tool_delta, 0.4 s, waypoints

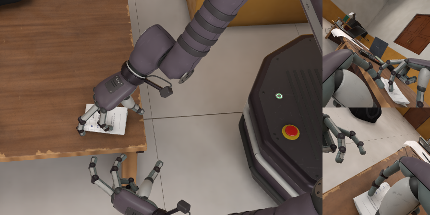R -53 1085 724, -5 100 -1, -86 -5 -51, 108, tips 16 -37 131, 21 53 141, 4 120 141, -8 24 71, -22 27 64. L -13 1085 619, -13 9 99, 96 25 10, 109, tips 16 37 131, 21 -53 141, 4 -120 140, -8 -24 71, -21 -27 64. Camera 1400, 5 81 58, 100 -6 0

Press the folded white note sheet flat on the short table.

R499500509500500500500t500499500i500500500m500500500r500499501l500500500 L500500500500500500501t501500501i500499500m501500500r500500501l500500500
